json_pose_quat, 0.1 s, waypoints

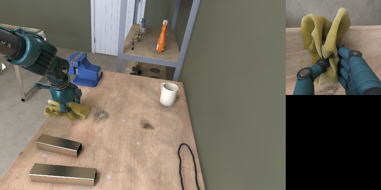R 629 -197 24, 35 1 -94, 94 2 35, 0, tips 0 -13 143, 35 -4 144, 12 4 148, -12 2 147, -35 -4 144. Camera 10 -494 552, 83 -1 -56, 7 -99 13
{"arm": {"position": [0.629, -0.197, 0.024], "rotation": [0.122, 0.687, 0.705, 0.128], "gripper": 0.000, "thumb": [0.000, -0.013, 0.143], "index": [0.035, -0.004, 0.144], "middle": [0.012, 0.004, 0.148], "ring": [-0.012, 0.002, 0.147], "little": [-0.035, -0.004, 0.144]}}

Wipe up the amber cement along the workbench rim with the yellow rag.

{"arm": {"position": [0.606, -0.199, 0.022], "rotation": [0.116, 0.688, 0.706, 0.123], "thumb": [0.000, -0.004, 0.140], "index": [0.035, -0.004, 0.145], "middle": [0.012, -0.005, 0.144], "ring": [-0.012, -0.005, 0.145], "little": [-0.035, -0.005, 0.145]}}
